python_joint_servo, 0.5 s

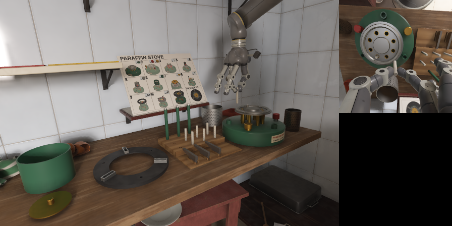R joints 9 44 26 69 -43 84 -118, 726 65 231, 0 0 -100, -35 94 0, 5, tips 0 -15 175, 30 97 176, 0 13 177, -30 94 176. Torso joints 805. Base. Camera -77 487 355, 96 -12 -25, -14 -99 -6
arm.servo_j([0.160, 0.774, 0.450, 1.204, -0.752, 1.467, -2.068])
arm.gripper.move(0.005)
arm.move_thumb(0.000, -0.015, 0.175)
arm.move_index(0.030, 0.097, 0.176)
arm.move_middle(0.000, 0.013, 0.177)
arm.move_ring(-0.030, 0.094, 0.176)
torso.move(0.805)
base.move(0.000, 0.000, 0.000)

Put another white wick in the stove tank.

arm.servo_j([0.197, 0.793, 0.440, 1.195, -0.750, 1.443, -2.103])
arm.gripper.move(0.000)
arm.move_thumb(0.000, -0.008, 0.172)
arm.move_middle(0.000, -0.001, 0.172)
